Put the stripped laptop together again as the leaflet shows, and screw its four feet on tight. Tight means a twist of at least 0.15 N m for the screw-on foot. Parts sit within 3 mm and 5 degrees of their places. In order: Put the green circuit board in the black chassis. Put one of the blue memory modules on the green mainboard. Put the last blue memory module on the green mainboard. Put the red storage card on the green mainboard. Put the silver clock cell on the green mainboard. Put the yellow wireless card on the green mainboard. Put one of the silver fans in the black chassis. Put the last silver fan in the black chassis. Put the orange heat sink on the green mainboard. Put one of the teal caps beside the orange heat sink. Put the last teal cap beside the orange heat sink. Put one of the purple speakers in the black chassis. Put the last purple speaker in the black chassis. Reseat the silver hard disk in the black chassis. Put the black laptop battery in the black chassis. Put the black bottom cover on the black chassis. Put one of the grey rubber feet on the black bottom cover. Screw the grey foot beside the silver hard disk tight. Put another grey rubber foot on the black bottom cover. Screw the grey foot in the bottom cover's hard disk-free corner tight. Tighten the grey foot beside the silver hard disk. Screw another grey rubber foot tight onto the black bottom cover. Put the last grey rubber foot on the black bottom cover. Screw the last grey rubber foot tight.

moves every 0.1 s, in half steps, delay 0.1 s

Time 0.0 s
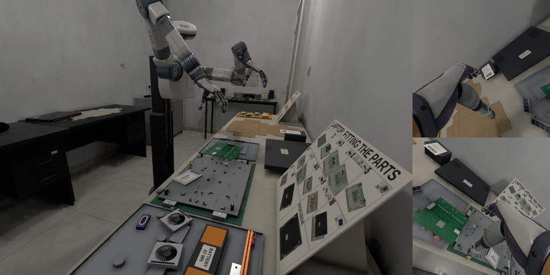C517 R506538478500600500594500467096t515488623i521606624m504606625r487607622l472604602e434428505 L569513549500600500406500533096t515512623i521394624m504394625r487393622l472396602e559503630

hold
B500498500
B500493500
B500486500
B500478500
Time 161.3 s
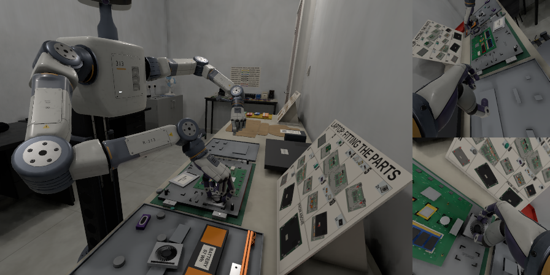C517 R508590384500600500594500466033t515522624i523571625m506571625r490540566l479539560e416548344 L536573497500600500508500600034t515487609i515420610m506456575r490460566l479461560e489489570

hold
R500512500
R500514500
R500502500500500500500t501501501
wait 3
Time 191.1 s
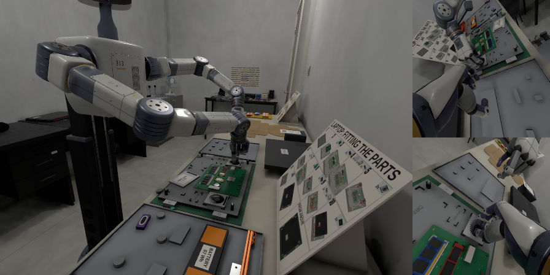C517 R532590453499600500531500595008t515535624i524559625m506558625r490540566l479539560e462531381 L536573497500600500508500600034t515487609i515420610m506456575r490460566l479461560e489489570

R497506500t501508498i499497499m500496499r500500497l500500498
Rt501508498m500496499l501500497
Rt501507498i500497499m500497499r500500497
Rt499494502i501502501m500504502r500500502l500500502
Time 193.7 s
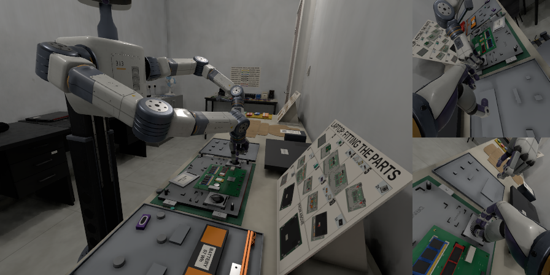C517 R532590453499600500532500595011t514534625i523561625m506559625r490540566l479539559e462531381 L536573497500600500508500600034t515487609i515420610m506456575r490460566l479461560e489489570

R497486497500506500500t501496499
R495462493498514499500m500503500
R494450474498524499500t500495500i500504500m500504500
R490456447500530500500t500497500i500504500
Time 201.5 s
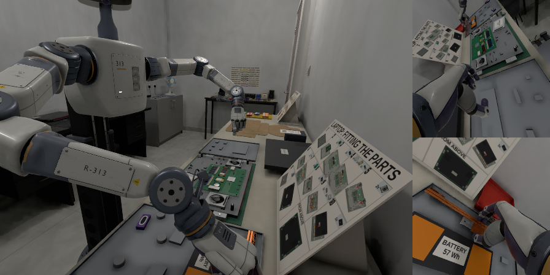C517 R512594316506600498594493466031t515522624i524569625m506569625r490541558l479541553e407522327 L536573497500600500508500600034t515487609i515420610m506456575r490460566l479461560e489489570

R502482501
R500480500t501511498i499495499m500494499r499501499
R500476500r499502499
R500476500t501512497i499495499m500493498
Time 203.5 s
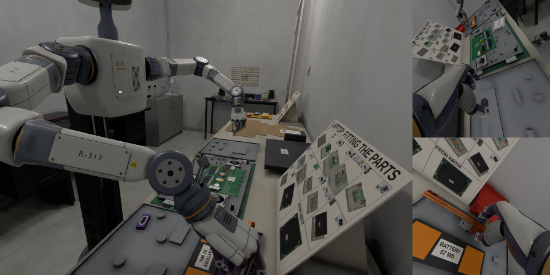C517 R512586316507600498594493466024t515526624i523565625m507565625r490543556l478542551e405519325 L536573497500600500508500600034t515487609i515420610m506456575r490460566l479461560e489489570

R504478508
R503468521
R506470539502500501500
R509478557
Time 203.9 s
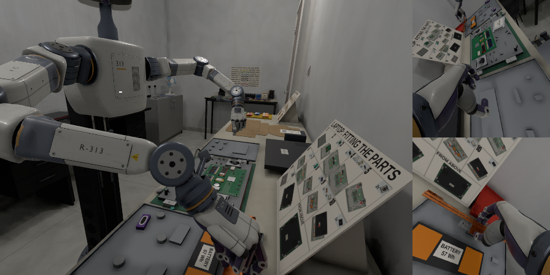C517 R513581319507600498594493466024t515526624i523565625m507565625r490543556l478542551e405518325 L536573497500600500508500600034t515487609i515420610m506456575r490460566l479461560e489489570

R512488573503500503500e517498504
R512496578502500504500
R512498581502500504500
R512500581502500504500
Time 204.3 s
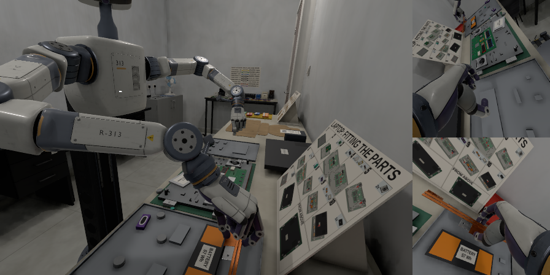C517 R515579335505600499594495466024t515526624i523565625m507565625r490543556l478542551e410519327 L536573497500600500508500600034t515487609i515420610m506456575r490460566l479461560e489489570

R514498580t503515496m499493498
R514498580502500504500
R512498576e535508514
R513498577503500503500
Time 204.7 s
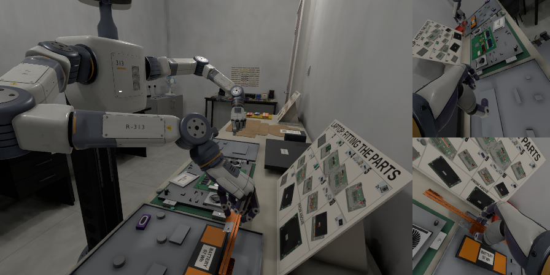C517 R518579352502600501594498466024t516526624i523565625m506565625r490543556l478542551e417522330 L536573497500600500508500600034t515487609i515420610m506456575r490460566l479461560e489489570

R515500578503500503500
R515500581502500504500
R515496584502498504500
R513494584e548506527
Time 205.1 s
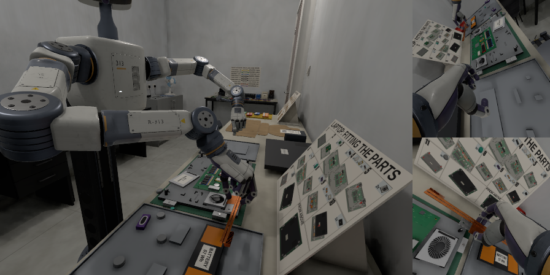C517 R520579368500600502594501466024t516526624i523565625m506565625r490543556l478542551e426525335 L536573497500600500508500600034t515487609i515420610m506456575r490460566l479461560e489489570

R513496584502500504500
R514498583
R514500583502500504500
R514502580
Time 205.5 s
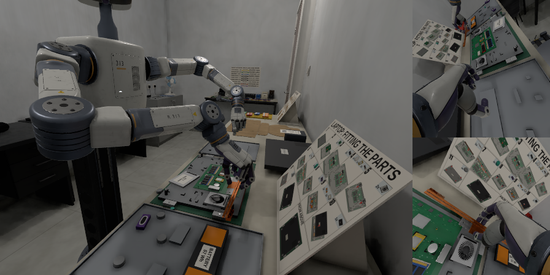C517 R523578386498600503594503466024t516526624i523565625m506565625r490543556l478542551e436527342 L536573497500600500508500600034t515487609i515420610m506456575r490460566l479461560e489489570

R514500580503500503500e548506543
R511496580
R512500578500500503500
R510510574500500503500
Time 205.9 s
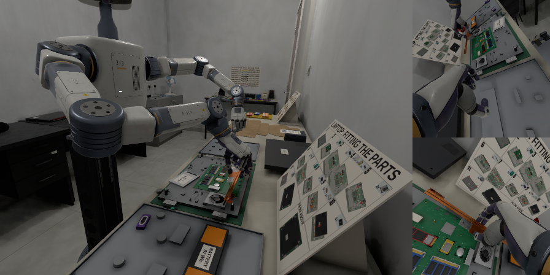C517 R526578403496600504594505466024t516526624i523565625m506565625r490543556l478542551e446529352 L536573497500600500508500600034t515487609i515420610m506456575r490460566l479461560e489489570

R507524563
R503534549502500501500t500515496
R501536527
R501530508e502508507
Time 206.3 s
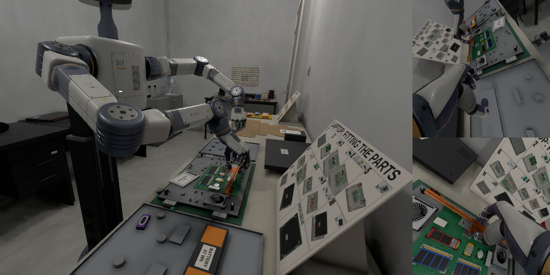C517 R527583416494600505594507466024t516526624i523565625m506565625r490543556l478542551e450533360 L536573497500600500508500600034t515487609i515420610m506456575r490460566l479461560e489489570

R500516500
hold
hold
R500500500
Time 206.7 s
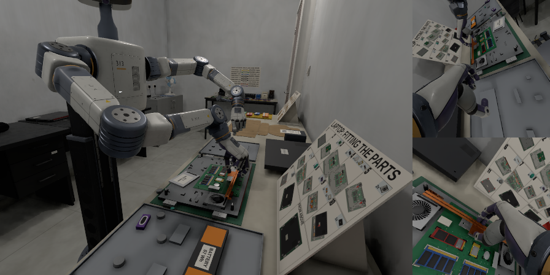C517 R527586416494600505594507466024t515526624i523565625m506565625r490543556l478542551e450533360 L536573497500600500508500600034t515487609i515420610m506456575r490460566l479461560e489489570

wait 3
R500500500
R498504499498500499500
R498508499496500499500
R498508499
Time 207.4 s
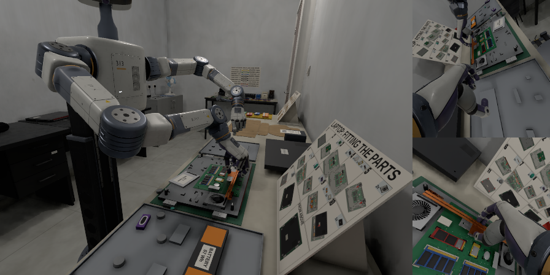C517 R527587416495600504594507466024t515526624i523565625m506565625r490543556l478542551e450534360 L536573497500600500508500600034t515487609i515420610m506456575r490460566l479461560e489489570

R500506500
R498508499
R500506500
R500504500
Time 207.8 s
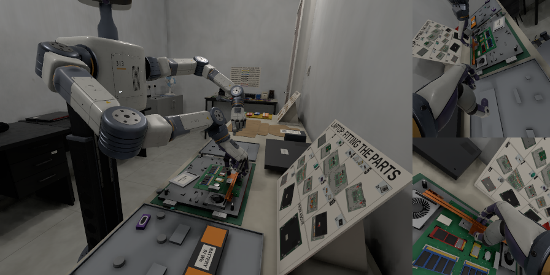C517 R526589416495600503594506466024t515526624i523565625m506565625r490543556l478542551e449534360 L536573497500600500508500600034t515487609i515420610m506456575r490460566l479461560e489489570

hold
hold
hold
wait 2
R501502498
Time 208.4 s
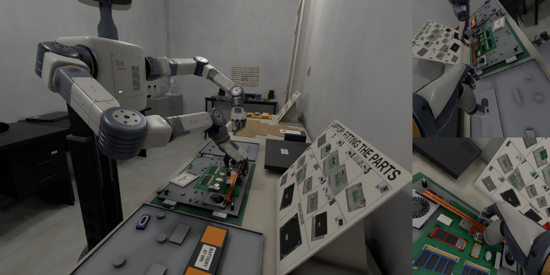C517 R527589416495600503594506466024t515526624i523565625m506565625r490543556l478542551e449534360 L536573497500600500508500600034t515487609i515420610m506456575r490460566l479461560e489489570

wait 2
R500502500
hold
R500504500t501514497i499494499
hold
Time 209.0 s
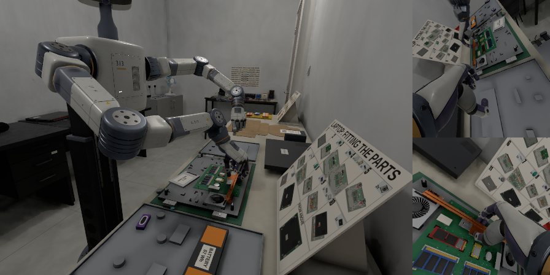C517 R527590416495600503594506466024t515526624i523565625m506565625r490543556l478542551e449535360 L536573497500600500508500600034t515487609i515420610m506456575r490460566l479461560e489489570

R501504498
R500502500
R500502500
R498502499
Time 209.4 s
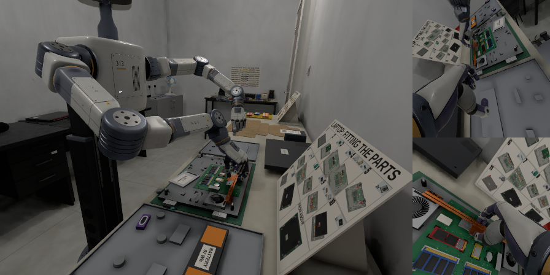C517 R527590416495600503594506466023t515526625i523564625m506564625r490543556l478542551e449535361 L536573497500600500508500600034t515487609i515420610m506456575r490460566l479461560e489489570

R500504497
hold
R500500500
hold
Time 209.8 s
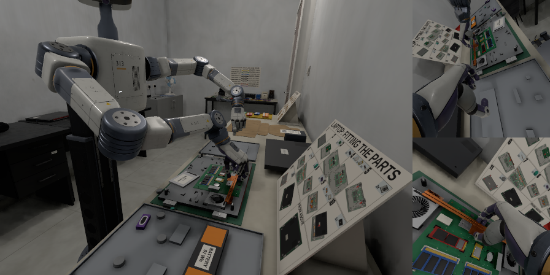C517 R527591416495600503594506466023t515526625i523564625m506564625r490543556l478542551e449535361 L536573497500600500508500600034t515487609i515420610m506456575r490460566l479461560e489489570

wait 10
Rt501507498i500498499m500497499
Rt499500500i500499500m500499500
Rt500498500i500502500m500502500
Rt500496500i500504500m500504500
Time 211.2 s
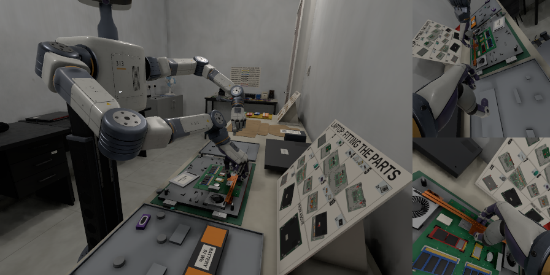C517 R527591415495600503594506466025t515525625i523564625m506565625r490543556l478542551e449535361 L536573497500600500508500600034t515487609i515420610m506456575r490460566l479461560e489489570

Rt500494500i500508500m500507500r500499502l500499501
Rt500496500i500509500r501497503l500499503
R501500498500500503500t500499500i501508501r500499505l500499503
Rt500501500i501507501m500502500r500499503l501499506
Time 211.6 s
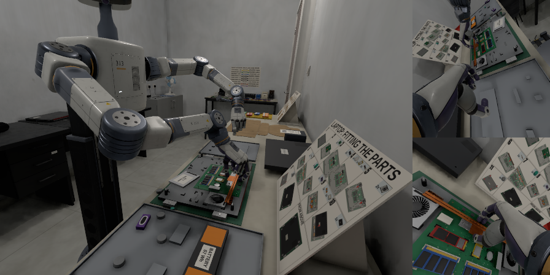C517 R527591415495600503594506466036t515520625i523571625m506571625r490541558l478541553e449535361 L536573497500600500508500600034t515487609i515420610m506456575r490460566l479461560e489489570

R500500500500500500500i501505500m500503500r500501505
R500498500i501505500m500502500r500499505l500500503
R500492500m500501500r500499504l500500502
R500482500i500499500r500500502
